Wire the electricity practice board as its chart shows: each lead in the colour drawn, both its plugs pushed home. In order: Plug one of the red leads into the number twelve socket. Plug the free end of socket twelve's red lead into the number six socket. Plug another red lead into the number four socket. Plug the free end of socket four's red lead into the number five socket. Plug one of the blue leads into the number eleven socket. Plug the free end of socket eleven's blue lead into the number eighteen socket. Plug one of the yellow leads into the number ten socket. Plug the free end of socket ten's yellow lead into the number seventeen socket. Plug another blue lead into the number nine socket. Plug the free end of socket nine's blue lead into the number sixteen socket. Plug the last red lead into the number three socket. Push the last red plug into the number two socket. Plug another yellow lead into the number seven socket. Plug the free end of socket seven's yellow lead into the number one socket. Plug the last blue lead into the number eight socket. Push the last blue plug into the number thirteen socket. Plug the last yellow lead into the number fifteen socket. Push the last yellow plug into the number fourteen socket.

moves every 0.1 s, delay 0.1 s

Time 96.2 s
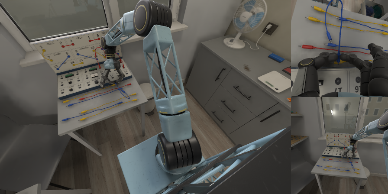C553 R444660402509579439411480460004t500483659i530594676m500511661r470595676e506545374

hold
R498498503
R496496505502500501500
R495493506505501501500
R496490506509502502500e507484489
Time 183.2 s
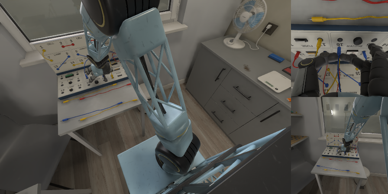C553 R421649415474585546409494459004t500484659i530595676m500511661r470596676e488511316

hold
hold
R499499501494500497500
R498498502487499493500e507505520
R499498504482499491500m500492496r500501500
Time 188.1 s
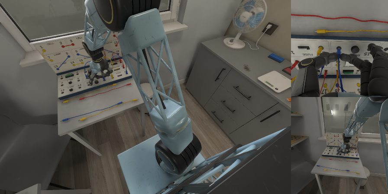C553 R422652411488598518409496459004t500484658i530594676m500511661r470594676e490515328

Rt500513492m500480487
R500505499t500514492m500478486
R500508499
R500510499
R500510498
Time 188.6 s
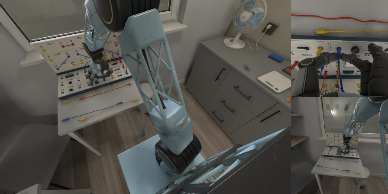C553 R422653411488598518409496459004t500484659i530594676m500511661r470594676e489516328

R500512498
R500511498
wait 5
R500510499
R500510500
hold
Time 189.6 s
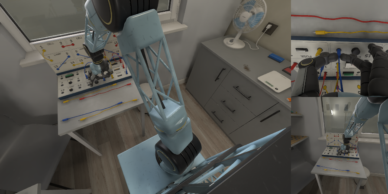C553 R422654411488598518409496459004t500484658i530594676m500511660r470594676e489516329

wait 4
R500509499t500512493i500503499m500480488r500503499
R500507499t500505496i500515493m500491494r500514492
R500504499t500496500i500519490m500505499r500517491
R500500499t500493501i500522487m500510500r500526482
R502493500t500492501i500516489m500511500r500518487
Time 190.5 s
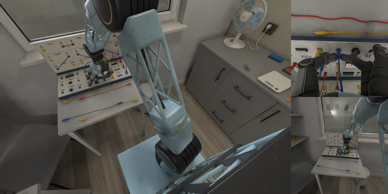C553 R422655411488598518409496459006t500483657i530609669m500512659r470608669e489516329

R505485502t500494500i500513490m500508501r500513490
R514479506499500501500m500503500
R524476509t500499499
R532467512498500503500m500499500
R534458512497500504500t500500501
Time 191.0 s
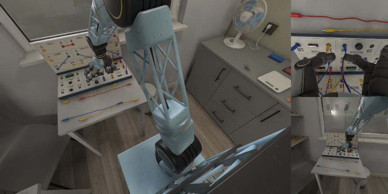C553 R429645414487598517409495458022t500477657i530624657m500522660r470625657e495513327

R529449504496500504500t500500501m500499500
R517447493495500502500
R497459479494500499500
R480476469492499496500
R466493458492499492500
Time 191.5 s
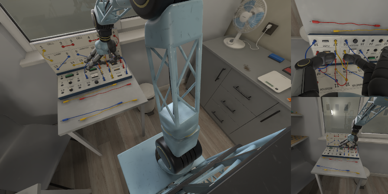C553 R437621410483598509410488459021t500476658i530625657m500521660r470625657e509506318

R460501454492499491500
R464503461493499492500
R475502473495499494500
R488501485
hold
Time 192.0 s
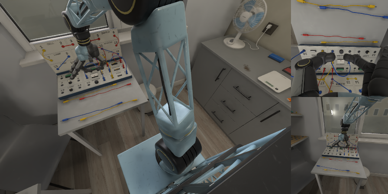C553 R421621391496600498409495458021t500476658i530625657m500521660r470625657e500507317

R500500500
hold
hold
hold
R501500491500503499500t500502500m500499500
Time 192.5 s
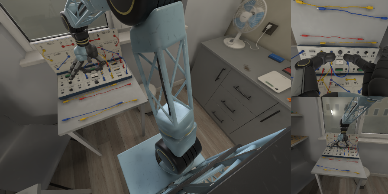C553 R421621390496600497409495458021t500476658i530625657m500521660r470625657e500508317

R501500480500506498500t500502499i500499500m500497499r500499500
R501499464501510497500t500501500i500500499m500499500r500500499
R501501453502515496500t500501499i500499500m500498499r500499500
R498506450502521494500t500501500i500501499m500501500r500502499
R494511454501525492500
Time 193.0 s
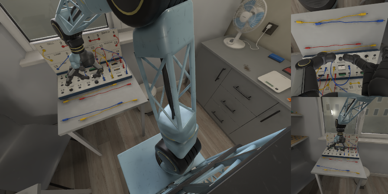C553 R421621374501600500403501477018t500478658i530624657m500519659r470624657e502505309

R490515459500527491500m500501501
R488517463499528490500
R487518467498529491500e476509508
R485519471497531491500e475512514
R484519473495533490500e473514518
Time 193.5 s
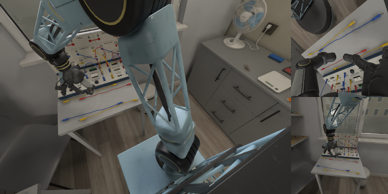C553 R416630353516599495406517529018t500478658i530624657m500520660r470625657e494506306

R481520476493535490500e471517520
R479519482492538491500
R479520491492537492500
R479522503492532494500
R483521512493523497500
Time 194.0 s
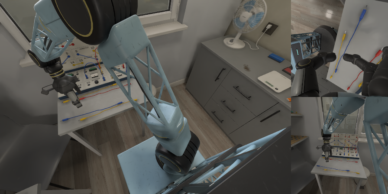C553 R405640342522593470448537577018t500479658i530624657m500520660r470625657e478515316

R489515515495513499500
R494509513498506500500
hold
R500501502
hold
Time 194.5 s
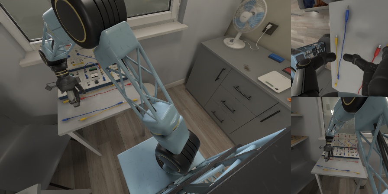C553 R400646348518590461463543582018t500479658i530624657m500520660r470625657e471523324

hold
hold
R501509503
R502518505
R502521504
R502517500
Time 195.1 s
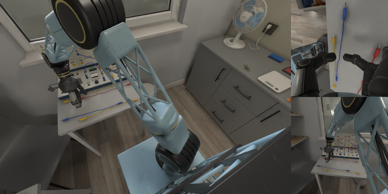C553 R401651349518590461463543582018t500479658i530624657m500520660r470625657e470524325

R502512496
R504506491
R507502484
R509499479i500498502
R507493485i500500501
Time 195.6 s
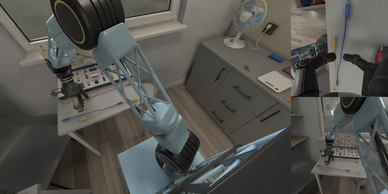C553 R403656344518590461463543582018t500479658i530624657m500520660r470625656e470524325

R503486495
R502478500
R501475500500500500500
R501482499
Rt500499500
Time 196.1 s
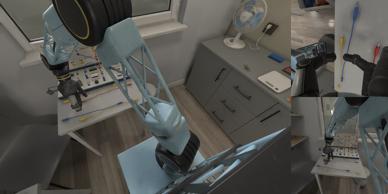C553 R404646341517591462463542583018t500479658i530624657m500520660r470625657e475519320

R500500500
hold
hold
hold
hold
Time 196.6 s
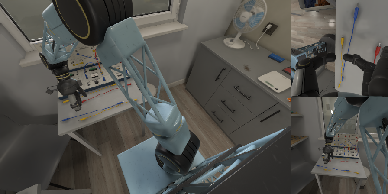C553 R405646341517591461463542583019t500478658i530624657m500520660r470625657e475519320

hold
hold
hold
hold
hold
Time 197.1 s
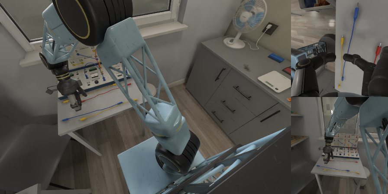C553 R405646341517591461463542583019t500478658i530624657m500520660r470625657e475519320

hold
hold
hold
hold
hold
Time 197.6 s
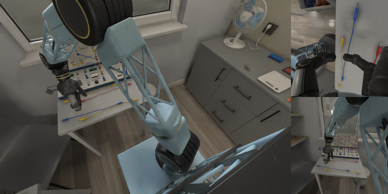C553 R405646341517591461463542583019t500478658i530624657m500520660r470625657e475519320

hold
hold
hold
R504496492500498500500
R509492484501495501500
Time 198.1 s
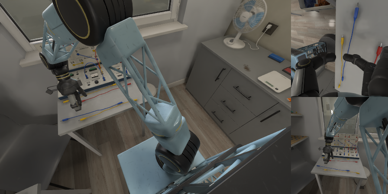C553 R405646341518591461463543582019t500478658i530624657m500520660r470625657e475519320

R511488478502487501500
R509487478503478502500e513490491
R503489487504468503500e509493495
R500490499504460504500
R496493504504455505500
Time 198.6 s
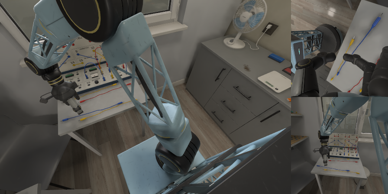C553 R409640333526593475431536563019t500478658i530624657m500520660r470625657e481514315

R494494506504454506500
R495494508503454507500
R496494509501454507500
R498493509500455507500
R497494509499456507500
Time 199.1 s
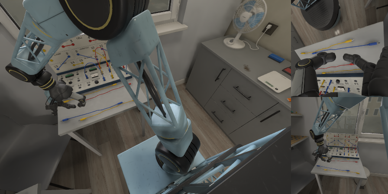C553 R407637338524597502404524488019t500478658i530624657m500520660r470625657e485511311

R497497509498458507500
R496500510497460506500
R497504511496462505500
R496509512496463504500
R496514513495463504500
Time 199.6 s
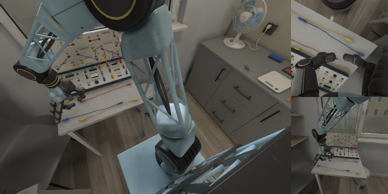C553 R404637343508599508438511422019t500478658i530624657m500520660r470625657e494508312

R496517514495463503500
R496518515494464502500
R494519516494463501500
R493519519494462501500
R491520523494464500500
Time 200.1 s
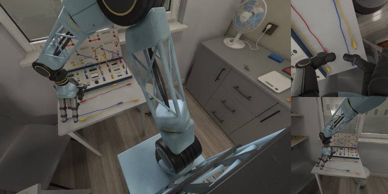C553 R401646351501600500504500400019t500478658i530624657m500520660r470625657e494513326

R487520531495469500500e487527539
R485519534496477500500
R487514528498486500500
R491508518500493500500
R496503508
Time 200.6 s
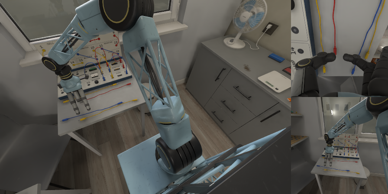C553 R394655366503600493547492412019t500478658i530624657m500520660r470625657e488526345

hold
hold
hold
hold
R500508500
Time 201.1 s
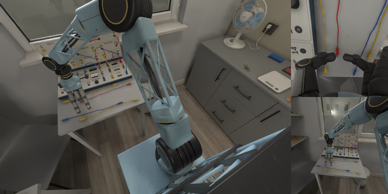C553 R394656367503600494547493412019t500478658i530624657m500520660r470625657e487527347

R499516501
R498522501
R497523500
R498518500
R500512500
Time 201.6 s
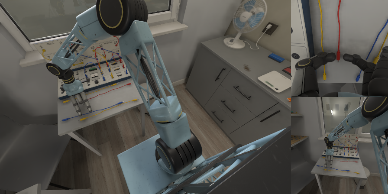C553 R393666367504600494547493412019t500478658i530624657m500520660r470625657e483532350

R500505500
hold
hold
hold
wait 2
Re503503507
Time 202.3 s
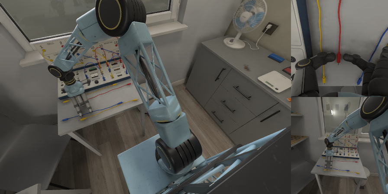C553 R392668367503600494547493412019t500478658i530624657m500520660r470625657e483532351

Re507507513
Re508509516
Re508509516
Re508510516
Re509511516
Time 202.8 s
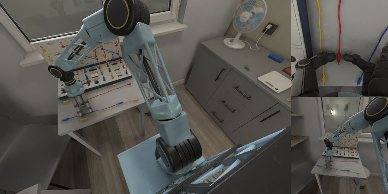C553 R392668368503600494547493412019t500478658i530624657m500520660r470625657e486536357

R501500501t500504500m500496500e507509513
R502500502t500505500m500495500
Rm500495500
Rt500504500m500495500
Rt500503500m500495500
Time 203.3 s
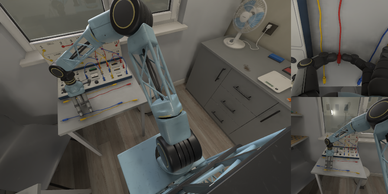C553 R393668368503600494547493412010t500482658i530624657m500516660r470625657e489539362

Rt500503500m500495500
Rt500504500m500495500
Rt500501498i500499501m500496497r500499501
R500498500t500503497i500496504m500493495r500495504
R500494500t500505495i500492506m500489492r500493506
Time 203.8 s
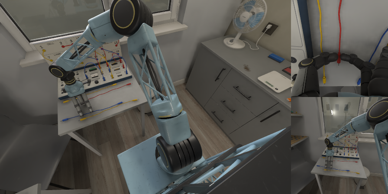C553 R393668368503600494547493412004t500484658i530624658m500512660r470625657e489539362

R496485497t500505497i500492507m500491495r500493506
R490473491500501500500t500507497i500492506m500490495r500492506
R482464483500505499500i500492506r500492506
R472462475500510499500i500492506m500489494r500492506
R464465468500515499500t500507496i500497502r500492505
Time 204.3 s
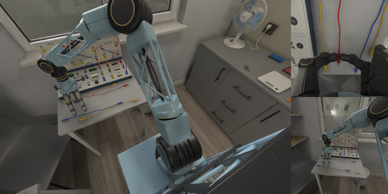C553 R387655363503600494542493410004t500484658i530609669m500511660r470613666e489535357

R459470464500519498500r500492505
R458472463500521498500r500493504
R457473462500522498500i500499501r500492504
R458471462500523499500i500497502
R457471462500522499500r500494503
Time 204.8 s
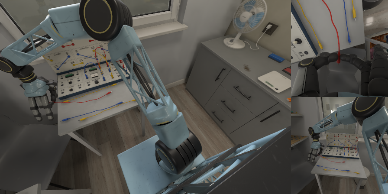C553 R365638343504600493506492400004t500484658i530608670m500511660r470602673e474533344

R457471463499522499500i500499500r500494503
R457472462499522499500
R462473465499522499500i500499500
R468478470499521498500i500496502e475513485
R484488486498519497500i500494503e485510493
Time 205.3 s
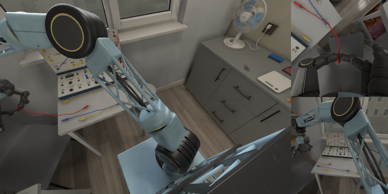C553 R343623323503599490464492407004t500484658i530605671m500511660r470595676e457536330

R505501507496516496500e500502502
R525511524494514495500i500495502
R538519537493513494500i500495502m500489494
R543523542492512494500
R544523543492511494500i500497501
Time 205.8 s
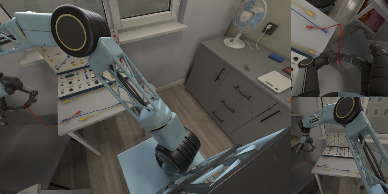C553 R352627332508598480438489422004t500484658i530597675m500511660r470595676e458538333

R544523543492511495500
R544523543492511495500
R545523543491512495500
R544523543491512495500
R544523543491511496500
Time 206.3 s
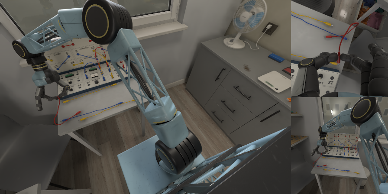C553 R376640354511592463422485440004t500484658i530595676m500511660r470595676e472537349

R543522543490510496500
R542524543490509496500
R540525543489507496500
R533525537490505497500
R523525529492503498500
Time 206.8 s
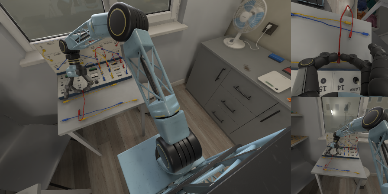C553 R398652377509583445412481457004t500484658i530595676m500511660r470595676e484545366

R513520517495501498500
R506513508
R501506502
R500502500
hold
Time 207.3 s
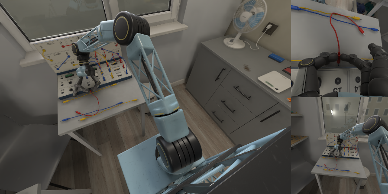C553 R403660384509579439411480460004t500484658i530595676m500511660r470595676e486554374

hold
hold
hold
hold
hold
R499499501
